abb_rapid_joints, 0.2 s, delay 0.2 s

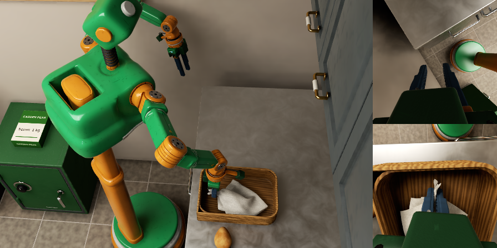R joints 62 118 -108 112 89 -47 -136, 130 -417 37, -1 4 -100, 79 61 1, 4. L joints 102 32 -113 100 101 -59 -8, 387 62 131, 8 -24 -97, -94 -33 1, 30. Torso joints 917. Camera -345 -962 1394, 35 50 -79, 78 -63 -6
T_ROB_R: MoveAbsJ [62.5,118.2,-108.2,112.0,89.0,-46.8,-136.4], vmax, fine, tool0;
T_ROB_R: g_MoveTo 3.6;
T_ROB_L: MoveAbsJ [102.5,32.4,-112.6,99.5,100.6,-58.6,-7.7], vmax, fine, tool0;
T_ROB_L: g_MoveTo 29.7;
Set_torso [916.9];

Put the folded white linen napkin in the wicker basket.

T_ROB_R: MoveAbsJ [62.4,117.3,-108.8,111.4,88.9,-46.2,-136.3], vmax, fine, tool0;
T_ROB_R: g_MoveTo 43.6;
